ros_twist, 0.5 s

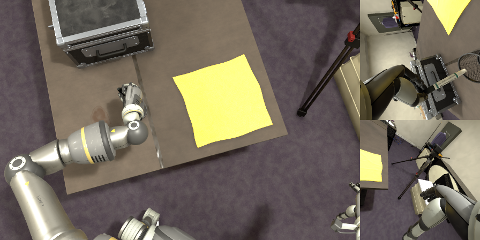R 631 -305 335, 0 0 -100, 100 0 0, 81, tips 13 -10 103, 18 89 104, 3 89 105, -11 90 102, -24 88 86. L 608 436 239, 4 83 -56, -100 5 0, 6, tips 12 -27 104, 19 -44 106, 5 -46 105, -9 -36 47, -18 -35 43. Camera 451 115 1181, 17 11 -98, 50 -87 -1

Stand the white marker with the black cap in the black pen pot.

right_twist: {linear: {x: 0.000, y: 0.000, z: 0.000}, angular: {x: 0.00, y: 0.00, z: 0.00}}
right_gripper: {position: 0.081}
right_thumb: {thumb_x: 0.000, thumb_y: 0.000, thumb_z: 0.000}
right_index: {index_x: 0.000, index_y: 0.000, index_z: 0.000}
right_middle: {middle_x: 0.000, middle_y: 0.000, middle_z: 0.000}
right_ring: {ring_x: 0.000, ring_y: 0.000, ring_z: 0.000}
right_little: {little_x: 0.000, little_y: 0.000, little_z: 0.000}
left_twist: {linear: {x: 0.002, y: -0.011, z: -0.166}, angular: {x: 0.00, y: 0.00, z: 0.00}}
left_gripper: {position: 0.000}
left_thumb: {thumb_x: 0.000, thumb_y: 0.000, thumb_z: 0.000}
left_index: {index_x: 0.000, index_y: 0.000, index_z: 0.000}
left_middle: {middle_x: 0.000, middle_y: 0.000, middle_z: 0.000}
left_ring: {ring_x: 0.000, ring_y: 0.000, ring_z: 0.000}
left_little: {little_x: 0.000, little_y: 0.000, little_z: 0.000}
